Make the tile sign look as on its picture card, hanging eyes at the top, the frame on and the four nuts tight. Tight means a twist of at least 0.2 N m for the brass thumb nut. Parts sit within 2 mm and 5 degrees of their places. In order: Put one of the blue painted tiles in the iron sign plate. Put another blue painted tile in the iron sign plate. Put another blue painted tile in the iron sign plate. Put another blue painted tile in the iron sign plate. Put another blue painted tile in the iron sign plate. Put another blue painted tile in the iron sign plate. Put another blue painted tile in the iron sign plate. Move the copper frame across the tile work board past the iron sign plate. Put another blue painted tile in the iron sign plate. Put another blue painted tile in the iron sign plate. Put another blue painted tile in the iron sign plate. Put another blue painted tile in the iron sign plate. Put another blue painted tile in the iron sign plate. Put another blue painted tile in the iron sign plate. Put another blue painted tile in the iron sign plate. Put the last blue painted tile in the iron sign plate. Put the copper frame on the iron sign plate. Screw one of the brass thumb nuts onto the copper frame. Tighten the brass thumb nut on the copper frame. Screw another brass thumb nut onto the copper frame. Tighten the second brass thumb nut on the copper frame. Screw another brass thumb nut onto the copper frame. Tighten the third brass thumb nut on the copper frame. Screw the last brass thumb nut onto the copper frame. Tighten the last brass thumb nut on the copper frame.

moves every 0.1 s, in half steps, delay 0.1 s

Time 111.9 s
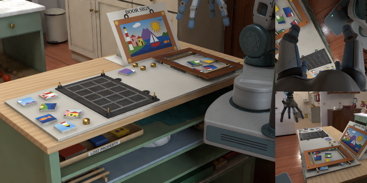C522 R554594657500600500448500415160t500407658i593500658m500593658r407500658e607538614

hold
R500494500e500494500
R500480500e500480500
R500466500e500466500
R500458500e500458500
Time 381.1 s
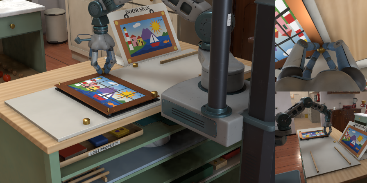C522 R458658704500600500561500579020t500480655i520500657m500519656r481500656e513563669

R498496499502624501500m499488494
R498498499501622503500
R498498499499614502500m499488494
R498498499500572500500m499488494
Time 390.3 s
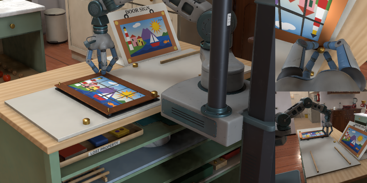C522 R457657703500600500464500593030t500476657i524500657m500525657r476500657e515564669

R500500500500376500500
R500500500500376500500e504510502
R500498500500376500500
R500498500501376498500
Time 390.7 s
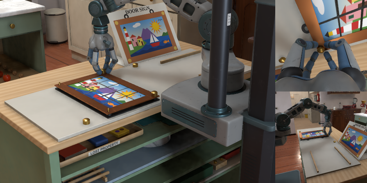C522 R457657703500600500405500530033t500474657i526500657m500526658r474500657e515565669

R500500500501376498500
R500500500500376500500e504508500
R500500500500376500500
R500500500500376500500
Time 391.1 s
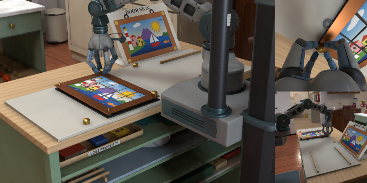C522 R457657703500600500417500444033t500474657i526500657m500526658r474500657e516566669

R498500499500376500500
R500500500500376500500e504510500
R501500498500376500500
R501500498502376501500
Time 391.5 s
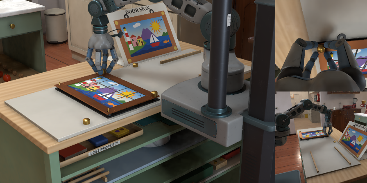C522 R457657703500600500492500400033t500474657i526500657m500526658r474500657e516568669

R500500500502378501500
R500500500500388500500
R502500501500428500500
R500500500e502510501
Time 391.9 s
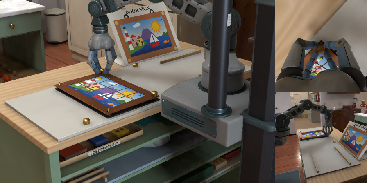C522 R457657703500600500568500426033t500474657i526500657m500526658r474500657e516568669

Re504510500
hold
hold
R500500500t500504500i495500500m500495500r505500500
hold
